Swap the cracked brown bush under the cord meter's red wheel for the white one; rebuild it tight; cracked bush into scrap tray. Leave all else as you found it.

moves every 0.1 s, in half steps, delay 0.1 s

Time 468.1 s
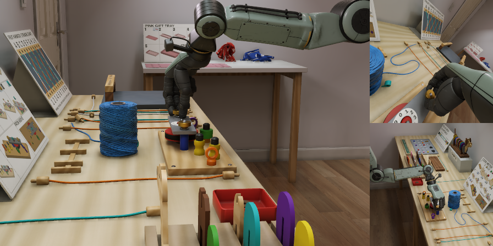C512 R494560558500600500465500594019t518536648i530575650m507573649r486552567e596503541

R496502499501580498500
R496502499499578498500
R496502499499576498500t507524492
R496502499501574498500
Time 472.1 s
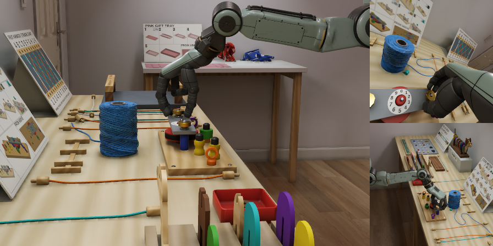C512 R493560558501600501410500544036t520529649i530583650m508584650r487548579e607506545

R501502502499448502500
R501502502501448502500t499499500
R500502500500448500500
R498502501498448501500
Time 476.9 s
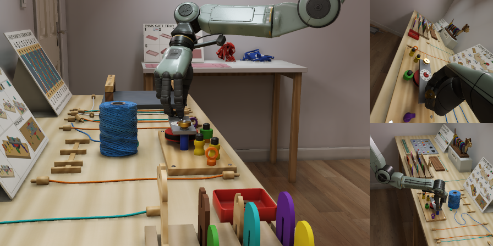C512 R493560558501600500454500411017t517537648i533572650m507573649r486552567e581494561

R499502496501578502500
R499502496501574502500t510535486
R499502496501566502500
R497502497501564502500i495482493
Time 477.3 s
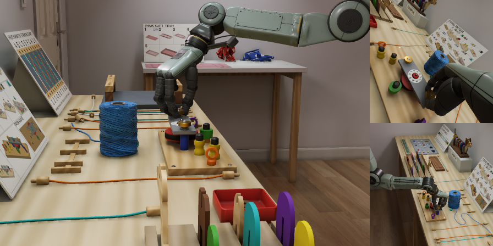C512 R493560558500600500413500451017t516537648i533572650m508573649r486552567e597503554

R497502497502562501500
R497502497502556501500t511536486
R497502497501554502500
R497502497500554500500
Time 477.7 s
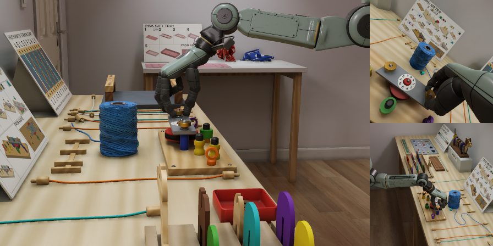C512 R493560558500600500401500488017t517537648i533572650m508573649r486552567e606505549

R497502497500554500500
R498502499502552501500
R498502499502544501500
R498502499500532500500
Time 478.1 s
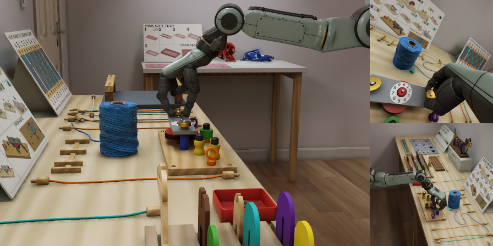C512 R493560558500600501405500532017t519537648i532572650m507573649r486552567e609506546

R496502499500516500500
Ri495480492
hold
hold
R498502499500508500500
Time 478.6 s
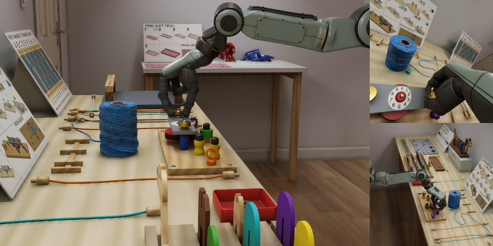C512 R493560558500600501409500542017t519537649i532572650m507573649r486552567e609506545

R498502499500516500500
R498502499500522500500
R498502499500530500500
R498502499500540500500
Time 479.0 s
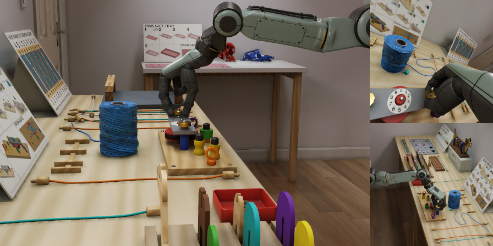C512 R494560558500600500414500551017t519537649i532572650m507573649r486552567e608506545

R496502499502550499500t503534486i496484494m500487495
R496502499502554499500t500531487m500489496
R496502501500552500500t500530488i497485495
R497502503500546500500t501528489
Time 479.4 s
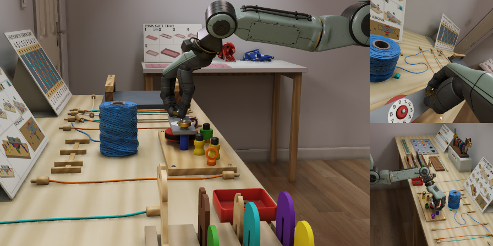C512 R494560558500600501437500578010t522541648i531570649m508571648r486552567e602504542

R497502503500540500500t502526490i498487495m499489495
R499502502499534498500t502522492i497489496m500491496
R499502502501528498500t502519494i498492497m500492497
R499502502501524498500t503516496i498493498m500494498
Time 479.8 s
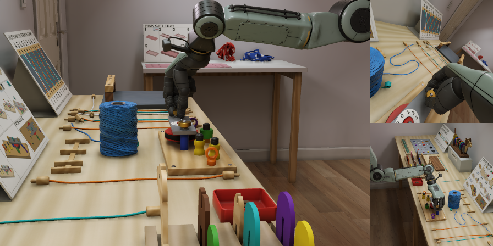C512 R493560558499600500461500592010t519541648i532568649m507571649r486552567e594502540

R498502501500520500500t503515496i498494498
R498502501500516500500t503513497m500495499
R501504502499514498500t503510497i498496499m501496499
Rt502508498m501497499
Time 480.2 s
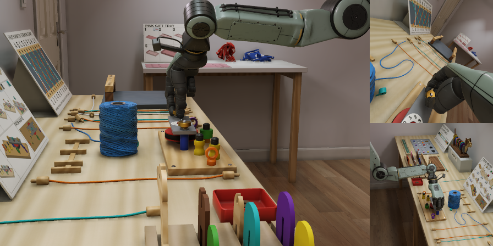C512 R493560558500600501479499598011t518540649i532569650m507571649r486552567e589500539

Rt502507498i499499499
Rt501506498i499499499m500498499r500499502
Rt501506499i499497500r501498503
R498504501502502499500t501509498i499497499m500497499
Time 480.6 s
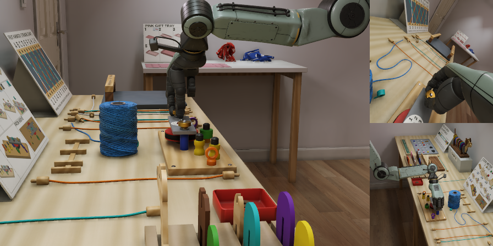C512 R494560558500600500482500598013t519539649i531571650m508572649r486552568e588499539

Rt502516496i498491498m500494498
R498504501500500500500t502519494i498490497m500492497r500501500
Rt502516495i498491497m500493497r500501498
Rt502513497i498493498m500495498
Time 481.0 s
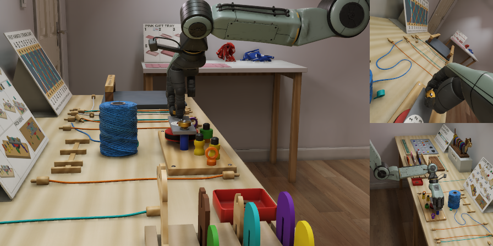C512 R493560558500600501483499598011t519540649i531570650m507571649r487550570e588499539

Rt501510498i499495499m500496499
Rt501508498i499498499m501497499
R501504502500502500500t501506498m501498499
R501504502500508500500t501506499i499497499r500500502
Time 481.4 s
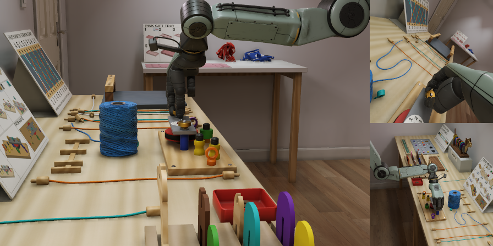C512 R493560558500600501483499598012t519540649i532569651m507571650r487551568e588499539

R500504500500514500500t501506499r500499503
R498504501500522500500t501508498i499495499m500497499r500499503
R498504501499530498500t501507499i499498499m500497500
R498504501499538498500t501506499i499497499m500498500r500500501
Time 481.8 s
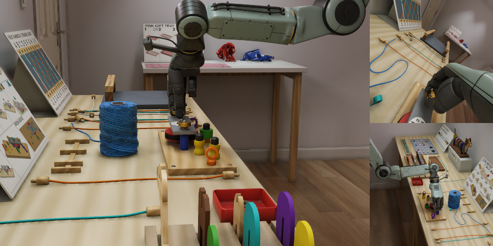C512 R494560558500600500497500600013t518539649i532570650m508571649r487550571e585498538

R498504501499544498500r500499502
R498504501499548498500t502505499r500499503
R500504500499548498500
R500504500499546498500r500500502
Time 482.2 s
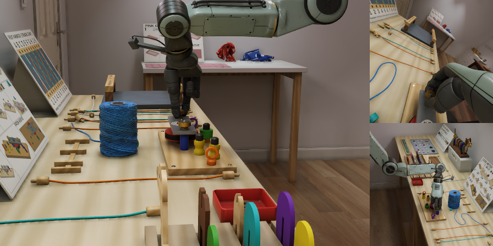C512 R493560558500600500531500595014t518538649i532570650m508572650r487549574e574492537

R498504501499544498500t502504499r500500502
R498504501499540498500
R500504500499534498500i498499499m501498499r500500502
R500504500499528498500i498500499
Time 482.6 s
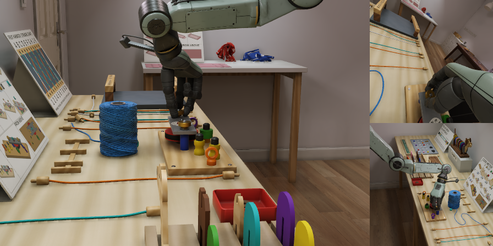C512 R493560558500600500559500580014t518538649i532570650m508572650r487549576e563484538

R501504502499522498500i498499499
R499502502499518498500t501505499
R499502502500516500500t502508498i499493499m500496499r500500499
R500504500500514500500t502510498m500496499r500500497
